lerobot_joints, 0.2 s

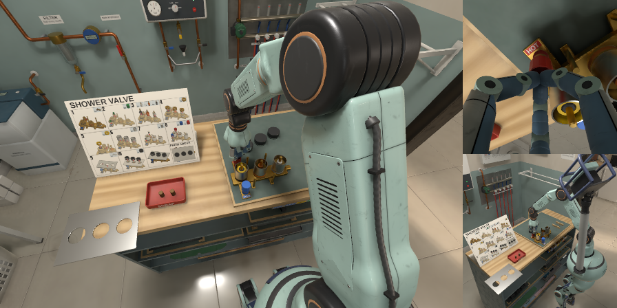R joints -4 25 104 -1 44 166, 471 33 90, -1 0 -100, -95 -31 0, 0, tips 0 -8 144, 7 3 144, -7 5 144. Torso joints 285. Base. Head -17 52. Camera 43 187 669, 59 -18 -78, -30 -96 0
{"j1.pos": -3.9, "j2.pos": 25.1, "j3.pos": 104.3, "j4.pos": -0.6, "j5.pos": 43.6, "j6.pos": 166.4, "grip.pos": 0, "thumb_x.pos": 0.0, "thumb_y.pos": -7.7, "thumb_z.pos": 144.0, "index_x.pos": 7.5, "index_y.pos": 3.3, "index_z.pos": 144.2, "middle_x.pos": -6.9, "middle_y.pos": 4.7, "middle_z.pos": 144.2, "t1.pos": 284.8, "forward.pos": 0.0, "left.pos": 0.0, "turn_left.pos": 0.0, "pan.pos": -17.2, "tilt.pos": 51.6}

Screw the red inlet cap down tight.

{"j1.pos": -3.9, "j2.pos": 25.3, "j3.pos": 104.2, "j4.pos": -0.6, "j5.pos": 43.9, "j6.pos": 166.8, "grip.pos": 1, "thumb_x.pos": 0.0, "thumb_y.pos": -10.1, "thumb_z.pos": 145.7, "index_x.pos": 6.5, "index_y.pos": 4.3, "index_z.pos": 144.2, "middle_x.pos": -7.7, "middle_y.pos": 4.3, "middle_z.pos": 144.9, "t1.pos": 284.5, "forward.pos": -0.1, "left.pos": 0.1, "turn_left.pos": 0.0, "pan.pos": -17.2, "tilt.pos": 51.6}
